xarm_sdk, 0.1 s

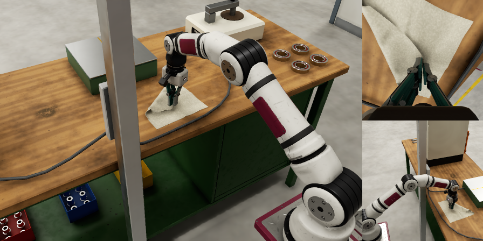R 329 -670 942, 2 -2 -100, -39 92 -3, 2. Camera 891 239 1775, -41 -63 -66, -85 53 3
arm.set_servo_cartesian([329.0, -670.4, 942.2, -178.4, 0.3, -156.9])
arm.set_gripper_position(12)

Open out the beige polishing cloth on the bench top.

arm.set_servo_cartesian([333.9, -676.2, 958.0, -178.4, 0.4, -156.9])
arm.set_gripper_position(30)
